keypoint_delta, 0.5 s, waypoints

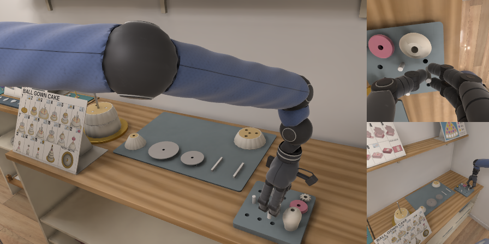R 194 696 711, -16 99 5, -65 -7 -76, 2, tips 0 -13 177, 15 9 177, -15 14 178. Base. Camera 788, -5 49 87, 100 10 0

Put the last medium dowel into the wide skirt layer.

R480470530503500503497500497t500500499i500503501m500498499 B500500500
